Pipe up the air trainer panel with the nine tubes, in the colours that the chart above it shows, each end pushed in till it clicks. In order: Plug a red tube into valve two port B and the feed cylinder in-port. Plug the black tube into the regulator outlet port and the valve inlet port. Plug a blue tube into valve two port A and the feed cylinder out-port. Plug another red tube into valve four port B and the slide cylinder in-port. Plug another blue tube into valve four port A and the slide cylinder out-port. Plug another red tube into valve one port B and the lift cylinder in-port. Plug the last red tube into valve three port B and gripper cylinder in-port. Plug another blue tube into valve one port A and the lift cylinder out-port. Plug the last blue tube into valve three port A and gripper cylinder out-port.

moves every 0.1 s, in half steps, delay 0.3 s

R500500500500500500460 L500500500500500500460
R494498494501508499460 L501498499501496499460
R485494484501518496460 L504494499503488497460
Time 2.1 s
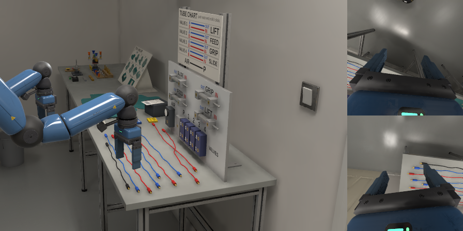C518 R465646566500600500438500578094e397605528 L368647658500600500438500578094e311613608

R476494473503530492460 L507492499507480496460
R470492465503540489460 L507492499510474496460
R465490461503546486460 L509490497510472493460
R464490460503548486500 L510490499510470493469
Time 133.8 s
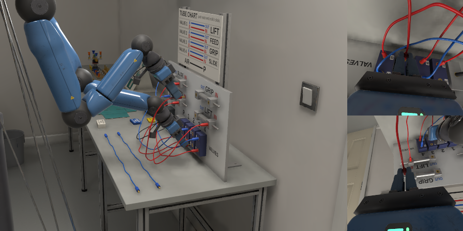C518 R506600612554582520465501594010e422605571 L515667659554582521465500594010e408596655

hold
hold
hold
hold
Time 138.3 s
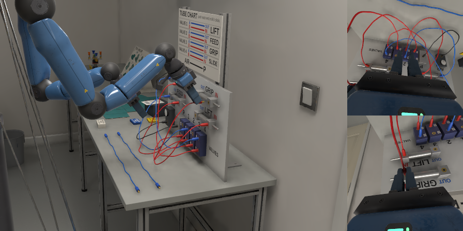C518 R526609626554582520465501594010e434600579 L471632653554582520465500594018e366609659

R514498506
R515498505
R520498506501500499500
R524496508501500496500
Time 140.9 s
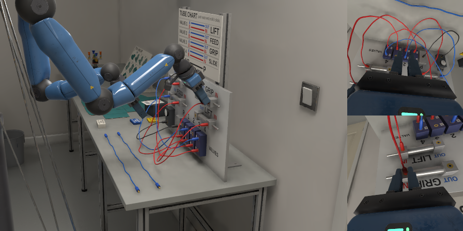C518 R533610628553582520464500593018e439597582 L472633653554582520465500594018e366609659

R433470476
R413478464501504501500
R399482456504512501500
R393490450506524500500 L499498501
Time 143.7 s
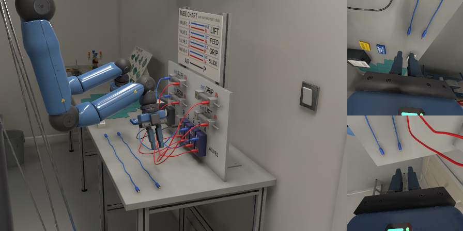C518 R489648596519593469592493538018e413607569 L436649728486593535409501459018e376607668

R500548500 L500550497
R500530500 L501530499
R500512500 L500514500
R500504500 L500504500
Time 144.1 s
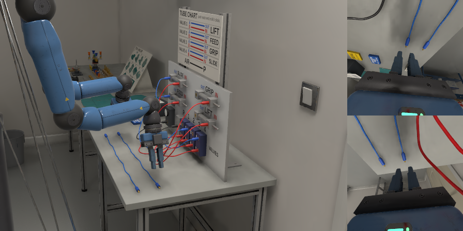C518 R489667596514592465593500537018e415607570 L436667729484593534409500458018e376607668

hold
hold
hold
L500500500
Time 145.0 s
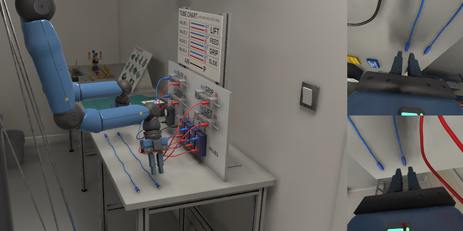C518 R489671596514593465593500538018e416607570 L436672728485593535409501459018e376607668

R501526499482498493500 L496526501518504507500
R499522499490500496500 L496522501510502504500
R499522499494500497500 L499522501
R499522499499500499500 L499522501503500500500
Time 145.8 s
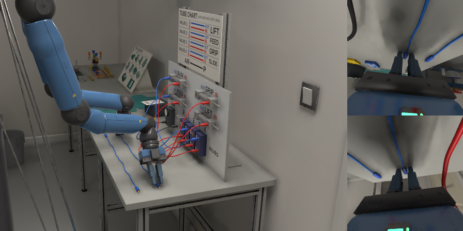C518 R489682595522582447593500538018e420605577 L434682729478582553408500462018e378607668

R501502499500500500481 L500502500499500501482
hold
hold
hold
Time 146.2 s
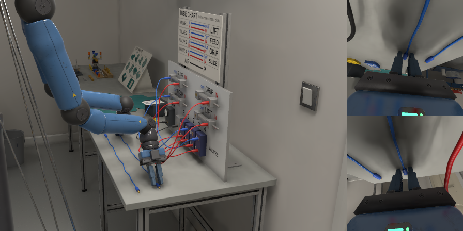C518 R489682595522582447593500538018e420605577 L434682729478582553408500462018e378607668

hold
hold
hold
hold
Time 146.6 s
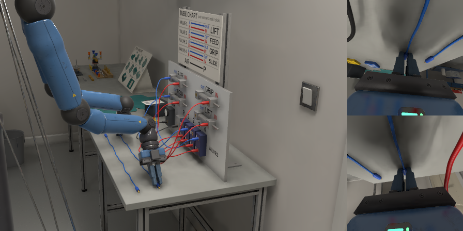C518 R489682595522582447593500538011e420605577 L434682729478582553408500462011e379607668

R500476500 L499476499
R499450501 L500450497
R499430501 L501430499
R499418501501500499500 L501418499
R496400504504498496500 L501402496
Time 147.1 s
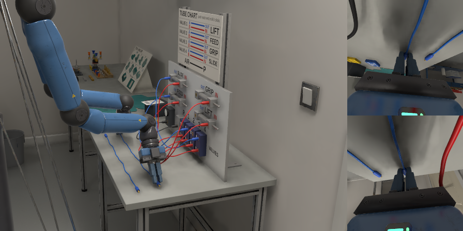C518 R489678595522582447592500538010e419605576 L434678729478582552408500462010e378607667

R496388507504494493500 L502392490501504501500
R493388513503480494500 L509398475501520501500
R488396522500466497500 L516416459499536501500
R487414527499458499500 L519438451499546501500
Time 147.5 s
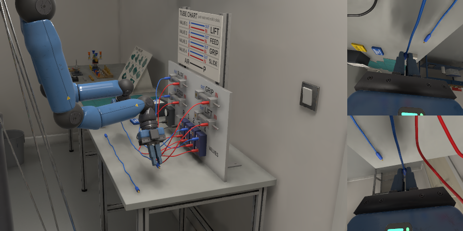C518 R489662596524583449592497539010e415607573 L435662728478582552407500462010e375608666

R487430529497454500500 L522458448501550501500
R487440529497452500500 L524468447501550499500
R487444532497452500500 L522470445500550500500
R485448534497452500500 L521472444500550500500
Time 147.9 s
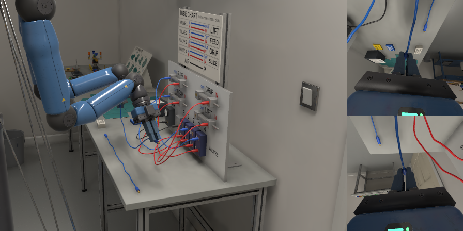C518 R486637601539583459578494562010e410608570 L439642719494582556400499490010e369609662

R487452535497452500500 L522474442500550500500
R489456538497452500500 L524474438500550500500
R489458541497452500500 L525474437499550499500
R489462544497452500500 L524474435500550500500
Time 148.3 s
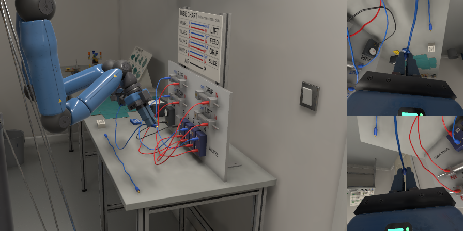C518 R483625608551582475550496587010e406608567 L444636706516582555404499529010e360609660

R491466545497452500500 L524474433500550500500
R492470549499452501500 L525476428500550500500
R493474554499452501500 L528476428499548499500
R498476555497452500500 L541476433497548500500
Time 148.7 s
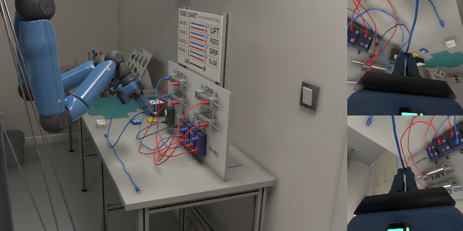C518 R481617616557582491519498598010e405608566 L448630694533582547419499559010e354609660

R505476554497456500500 L558476442499548501500
R520482547500466500500 L585484470500536500500
R533490537500480500500 L607496502500522500500
R538498525500490500500 L607512522500510500500
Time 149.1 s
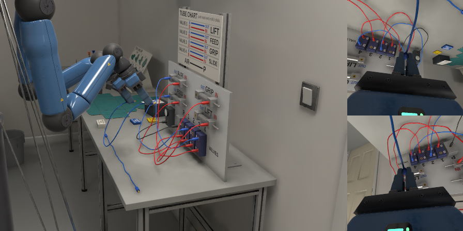C518 R479610630556582513478500598010e407608569 L457624677550582529451499587010e354609660

R535500516 L594528531
R527500510 L577542531499500499500
R521500507 L560552525
R518500507 L549562522
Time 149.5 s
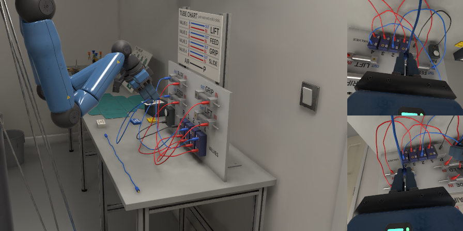C518 R486609637554582520464500593010e412607575 L479625677553582521464499593010e372608661

R518502507 L548568521
R520504506 L548570521
R520502506 L545568518
R515502505 L536556515
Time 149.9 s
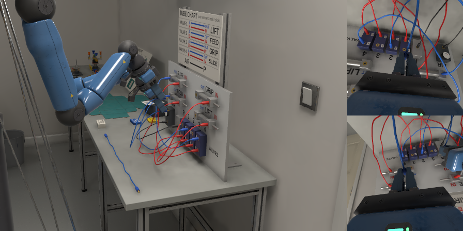C518 R491609639554582520464500593010e416606577 L493637683553582520465500594010e383606662

R508500503 L525540512
R501498501500500500500 L518528510
L515522507
L508512503
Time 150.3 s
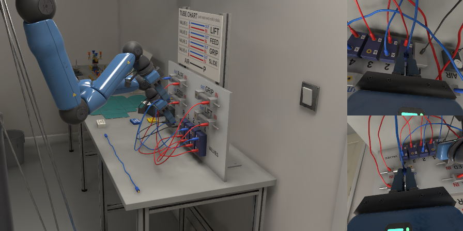C518 R495610640554582520465500594010e418605579 L502651686553582520465500594010e391604664

R500500500
hold
hold
hold
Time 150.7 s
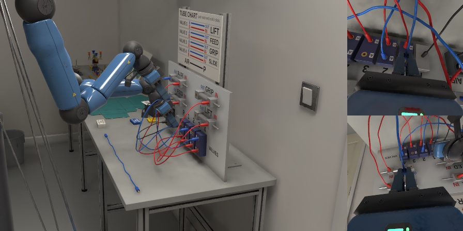C518 R495610640554582520465500594010e418605579 L505655687553582521464500593010e395603665

hold
L497498500
L494498500
L496498499
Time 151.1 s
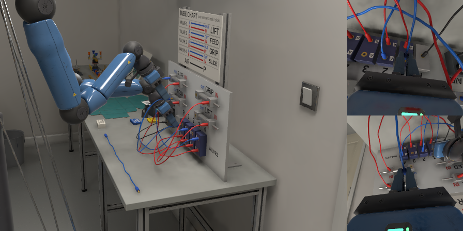C518 R495610640554582520465500594010e418605579 L505655687553582521464500593010e395603665

hold
L499498499
hold
hold
hold
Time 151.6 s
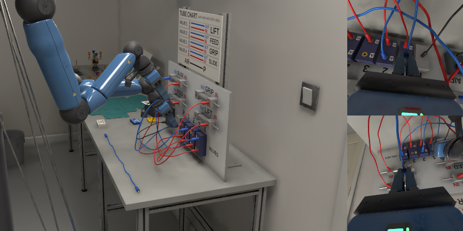C518 R495610640554582520465500594010e418605579 L504654687553582521464500593010e394603665

hold
L506500503
L511502506
L515500507
L517500506
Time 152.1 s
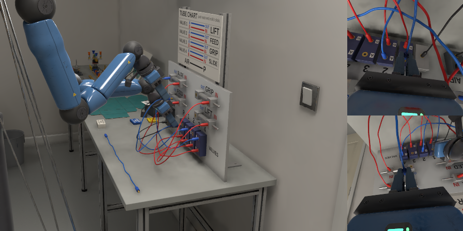C518 R495610640554582520465500594010e418605579 L504654687553582521464500593010e394603664

L520500506
L520498506501500499500
L524498508501500496500
L527498510
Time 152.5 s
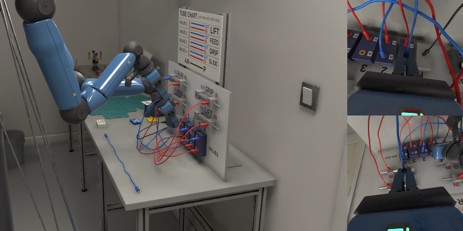C518 R495610640554582520465500594010e418605579 L508655689553582521464500593010e397602665

L525496509
L518496507501500496500
hold
hold
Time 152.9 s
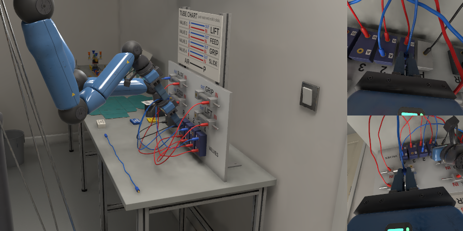C518 R494609640554582520465500594010e418605579 L510655689553582520464500593011e400600666

L511498503501500496500
L504498501501500499510
L503498500500500500508
hold
hold
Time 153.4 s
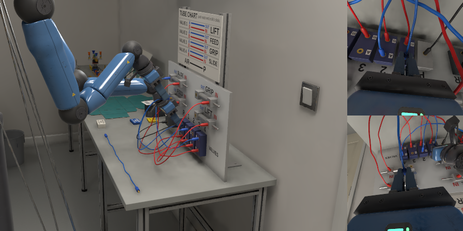C518 R495609640554582520465500594010e418605579 L510655689553582521464500593010e400600666

L497496500
L489482497
L478466491
L465454487
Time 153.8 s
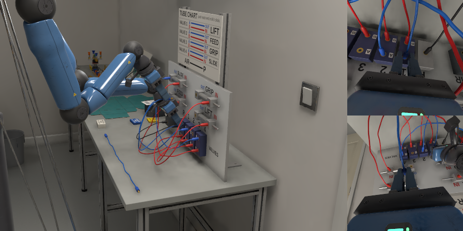C518 R495610640554582520465500594010e418605579 L510654689553582521464500593018e400600666

L452448482
L435438476
R500500500 L421430470
R506502506 L410436467
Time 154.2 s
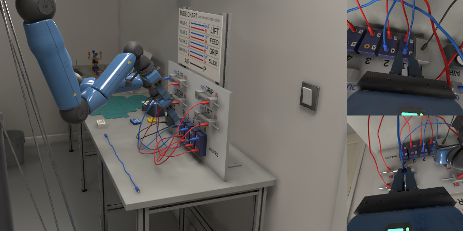C518 R495610640554582520465500594010e418605579 L504646687553582520464500593018e395603665

R514506514 L404450464
R525514526 L399472464
R533522535 L396490464
R542532538 L400498471
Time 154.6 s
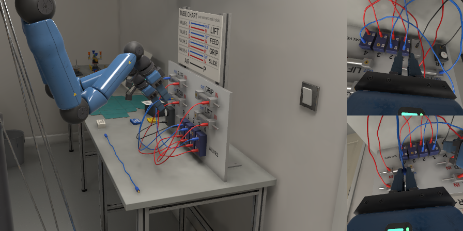C518 R496610641554582520465500594010e419605580 L486632680553582521464500593018e381607662

R546542536 L410500484
R545554529 L436502506
R542560521 L464502523
R539556515 L482502528
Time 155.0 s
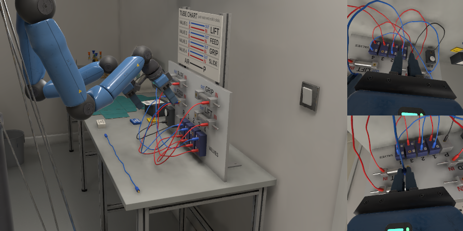C518 R505616649554582520465501594010e423602584 L464629673553582521464500593018e360609660

R534546512 L491502525500502500500
R527530510 L495500515
R521516507 L497500506
R515506505
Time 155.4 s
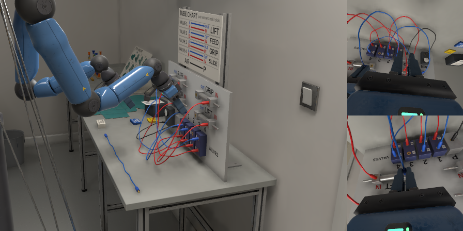C518 R513627653554582520465501594010e427600587 L457630677553582520464500593018e350608659

R513500504
R513500504
R517498506
R518498507
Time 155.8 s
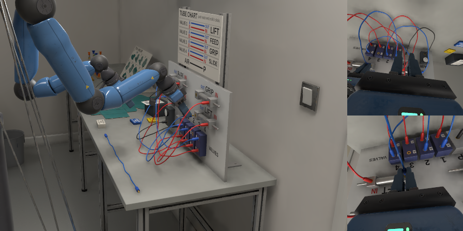C518 R518632655554582520465500594010e430599589 L456630679554582520465500594018e350608659

R518498507503500497500
R520498509
R524496510501500496500 L501500501
R524496510
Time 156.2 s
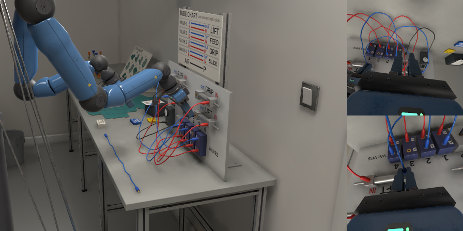C518 R521632656553582520465500594010e432597590 L456630679554582520465500594018e350608659

hold
hold
hold
hold
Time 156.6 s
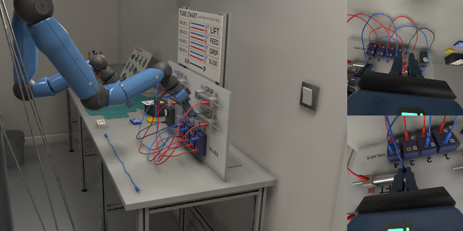C518 R522632656553582519465501594010e434596591 L455629679554582520465500594018e350608659

hold
L506502503
L508504506
hold
L506504503
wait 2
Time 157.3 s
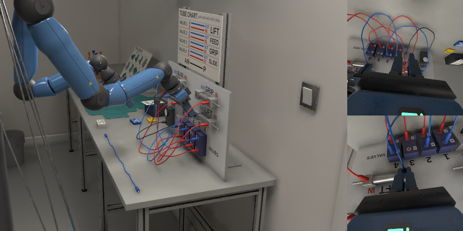C518 R522632656553582519465501594010e434596591 L456630679554582520465500594018e350608659

R508498506503500497500 L506502503
R503498503501500499510
R503498503501500499508
hold
hold
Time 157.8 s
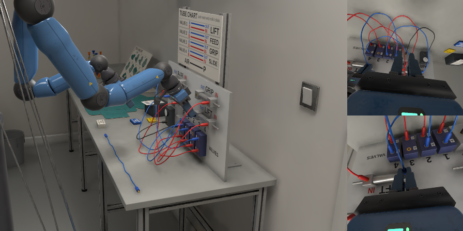C518 R522632656553582520465500594010e434596591 L456630680554582520465500594018e350608659

hold
hold
R499498499
R489484494
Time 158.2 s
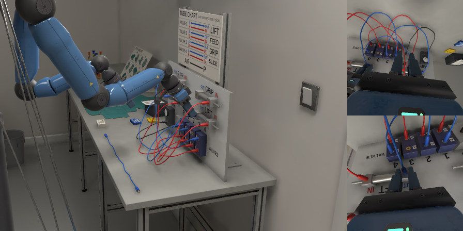C518 R523632657553582520465500594020e434596591 L457630680554582520465500594018e350608659

R476466490499500501500
R459456484
R441454476
R421454465500504500500
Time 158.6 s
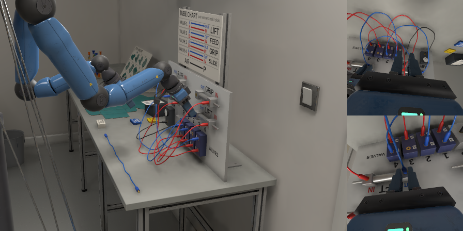C518 R522631656554582520465500594018e433597591 L457630680553582520465500594018e350608659

R408456453501510501500
R402470442503520503500
R407486429504530504500 L499500501500496500500
R417500422508538506500 L491502511497486500500
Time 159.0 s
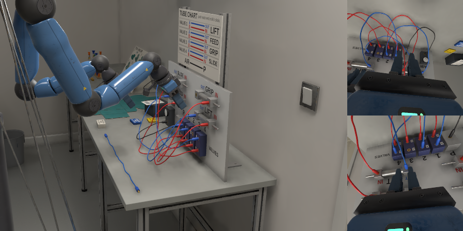C518 R509620651554582519466500594018e426601586 L457630680554582520465500594018e350608659

R431510419510544507500 L481502524497476500500
R448518425510546507500 L472504535494466500500
R462522434508546506500 L467506543493456501500
R474524442508544506500 L464508546493452501500
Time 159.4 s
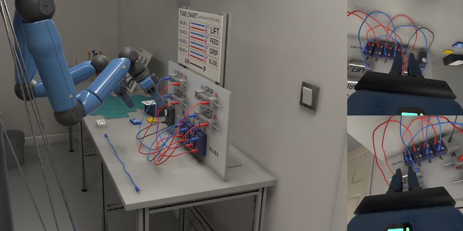C518 R489616636555583512486495599018e413607575 L456630681553582522461501592018e350608659

R481522446508542506500 L464508546493452501500
R485522450508540506500 L462508545493452501500
R488522453507538504500 L464508543493452501500
R488522453507536504500 L462508545493450501500
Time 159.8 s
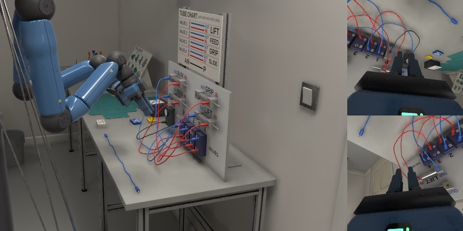C518 R480621621553585500521487597018e405608566 L449632690544584533434505575018e349608658

R487522454507536504500 L462506545493450501500
R487522454507538504500 L461506543493452501500
R488522456507538504500 L461508543493452501500
R488522456508536506500 L462510542493452501500
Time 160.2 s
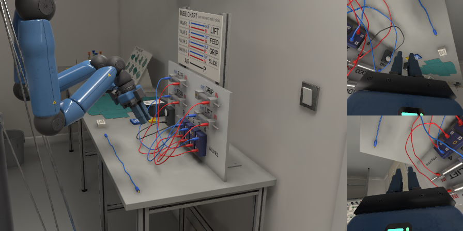C518 R477626610548587490549483586018e402609561 L440634700529586542411508545018e350608657

R487524457508536506500 L462510542493452501500
R487528457506536506500 L462512542493452501500
R485534456503536509500 L461518540491452503500
R487546457500536511500 L462530539491452505500
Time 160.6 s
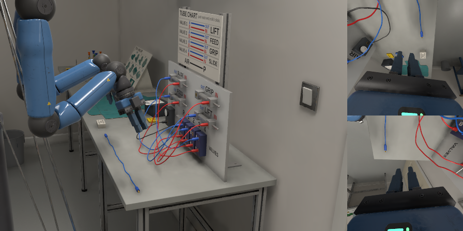C518 R474631600541590483572480567018e398609558 L432636709512589544401509509018e354608657

R488562462497534514500 L467548535493456507500
R493582476490520518500 L480572522493472507500
R499594493485508520500 L493592507496490507500
R500592500490502513500 L500594503499498504500
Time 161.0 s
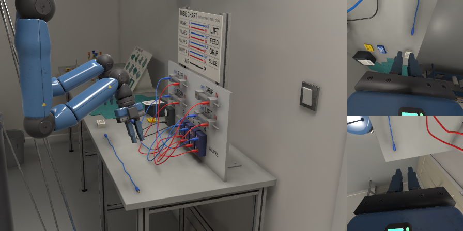C518 R471639590529593475588484544018e396609556 L423640718494592539404506472018e359609659

R500584500496500507500 L500584500499502501500
R499568499 L499566499
R497548500 L500550497500500500500
R499528501 L501530499
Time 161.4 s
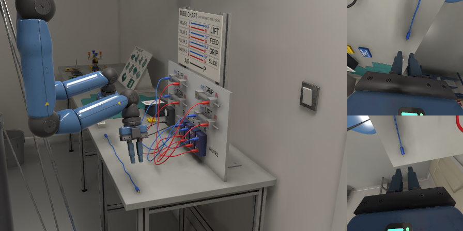C518 R470656587515593466594498535018e399609559 L421656721485593534409501459018e361609660

R501512501 L500512500
R500504500 L500504500
R500502500
hold
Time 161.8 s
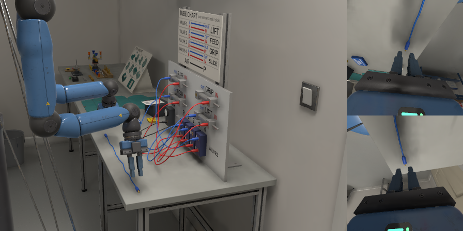C518 R470670587513593465594500535018e400609559 L421670721484593534409500459018e362609660

hold
hold
hold
L499498499
L496498499
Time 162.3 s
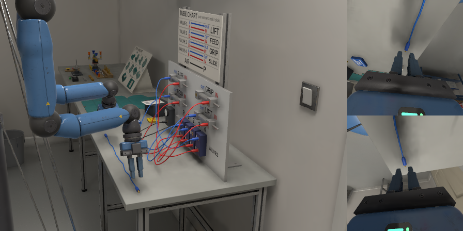C518 R470671587513593465594500535018e399609559 L421671721485593534409500459018e362609660

L496498499
hold
hold
R501508499492500497500 L499508501508502503500
R501518499483500494500 L499518501517504506500
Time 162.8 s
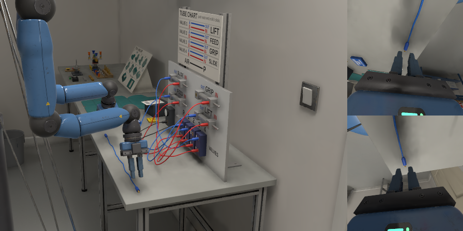C518 R470671587513593465594500535018e399609559 L420671721485593534409500459018e361609660

R500526497478498491500 L497526500522506509500
R500528497475498491500 L497530503524508510500
R500526497480500494500 L497528503518506507500
R499524499489500497500 L499524501511504503500
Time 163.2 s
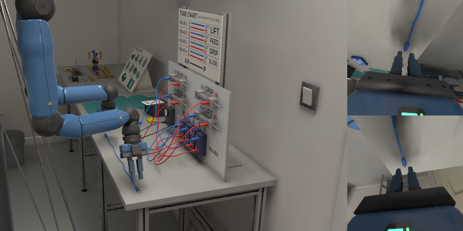C518 R470674587516589457594500535018e401609560 L420674721483589542408500461018e361609660

R500524500494500497500 L499522501506502503500
R501522499 L499522501501500501500
R500512497
L500502500
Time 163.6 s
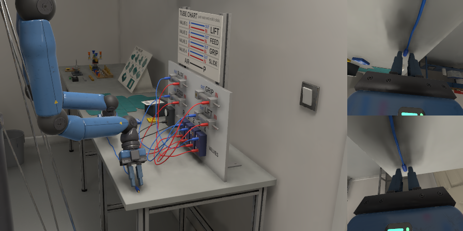C518 R470680587520582446593501536018e404609564 L419680722480582553406500465018e361609660

R500502500 L500502500
R500502500501500501482 L500502500500500500482
hold
hold
hold
